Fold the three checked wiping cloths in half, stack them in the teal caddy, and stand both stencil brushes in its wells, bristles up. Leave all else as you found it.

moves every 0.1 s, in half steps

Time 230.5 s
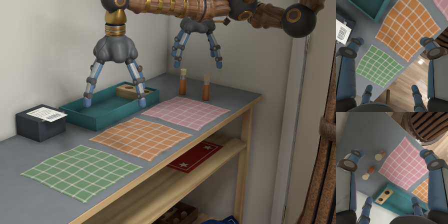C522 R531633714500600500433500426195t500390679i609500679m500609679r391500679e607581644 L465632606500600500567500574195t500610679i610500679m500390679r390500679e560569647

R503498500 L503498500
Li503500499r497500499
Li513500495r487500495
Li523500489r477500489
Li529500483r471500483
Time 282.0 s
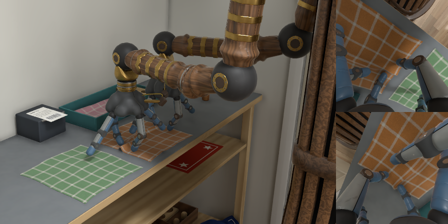C522 R503675650502600498430503571043t500475679i646500657m501537679r358500661e601592624 L474675608502600498567497426045t500529679i646500657m499465679r357500660e543596533

R512502492t500505500 L510500493t500496500
R512504492t500505500 L510500493t500494500
R513504493t500505500 L510502493t500494500
R513502493t500505500 L510502493t500495500
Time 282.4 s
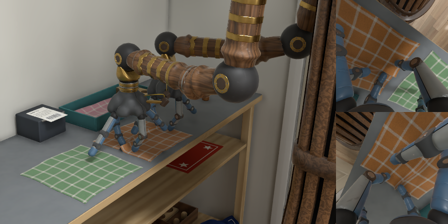C522 R504675649502600498430503571038t500480679i646500657m501538679r358500661e603593624 L475675607502600498567497426040t500524679i646500657m500464679r357500660e543596531

R513502493t500505500 L512502492t500494500
R513502493t500505500 L513502493t500494499
R513504493t500505500 L513502493t500495500
R513504493t500506500 L512502492t500495500
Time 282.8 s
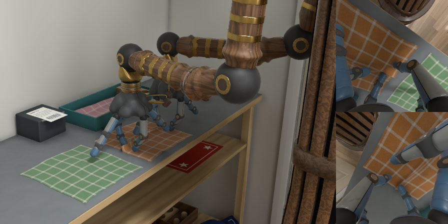C522 R506675648502600498430503571032t500487679i646500657m501539680r358500661e605593624 L477675606502600498567497426033t500516679i646500657m499463680r357500660e544596529

R512504495t500506499 Lt500496500
Rt500506500m499497499 L507502496t500495500
Rt500505500m499497499 Lt500495500
Rt500505501 L504502499t500495500
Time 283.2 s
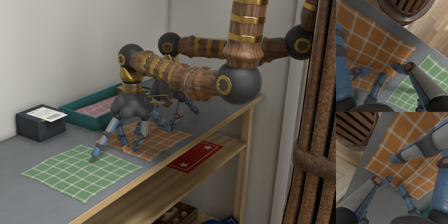C522 R506675647502600498430502571026t500494679i646500657m501540680r358500661e606593624 L478675605502600498567497426028t500510679i646500657m500463680r357500660e544596528

Rt500506499m499493497 Lt500495500
Rt500512491i496500504m499478491r499500499 Lt500494501
Rt500501501i501500500m499499500r496500496 Lt500494501
Rt500506497i498500502m499491497r497500497 Lt500492494i498500502m500515494r499500499
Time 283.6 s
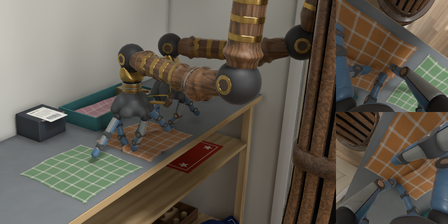C522 R507676647503600498430503571004t500504675i645500659m500527675r359500662e606593624 L478675605502600498567497426021t500504681i646500657m500463680r357500660e544596528

Rt500516491i496500503m500481490r500500499 Lt500500499i501500500m500502499r497500497
Rt500529479i492500506m500464477r504500503 Lt500497499i500500501m500505498r497500497
Rt500523483i492500506r506500505 Lt500487494i495500504m500516492r499500499
Ri495500504m500471481r505500504 Lt500473482i493500506m500533480r503500502
